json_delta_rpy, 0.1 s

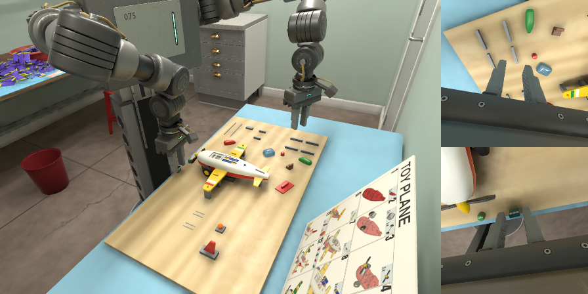R 357 -95 840, 0 0 -100, 40 -91 0, 27. L 524 262 919, 0 0 -100, -12 -99 0, 27. Camera 986 -390 1364, -67 49 -56, 62 79 -4

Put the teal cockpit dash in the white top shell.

{"right": {"position": {"x": -0.3, "y": 0.3, "z": -0.5}}}
